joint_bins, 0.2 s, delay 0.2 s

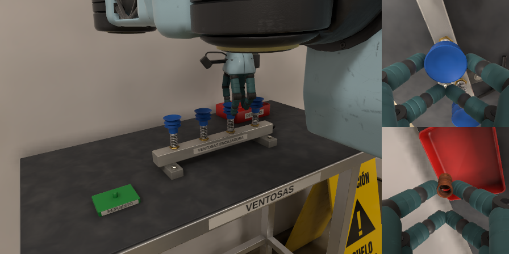R joints 108 26 -124 63 -73 59 53, 664 -209 145, 31 2 -95, -90 34 -28, 10, tips 19 -13 131, 19 13 130, -19 6 127, -19 -6 127. L joints 90 8 -94 84 90 -86 -124, 453 -38 118, 0 0 -100, 94 -34 0, 36, tips 19 26 130, 19 -26 131, -19 -7 126, -19 7 126. Torso joints 711. Base. Camera -96 381 333, 83 -43 -36, -48 -88 -5

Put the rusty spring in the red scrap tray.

117 125 126 121 126 119 126 0 128 128 128 128 128 128 128 128 128 128 128 128 143 132 134 132 142 119 127 122 128 127 128 128 130 128 128 124 129 128 132 129 123 128 128 128
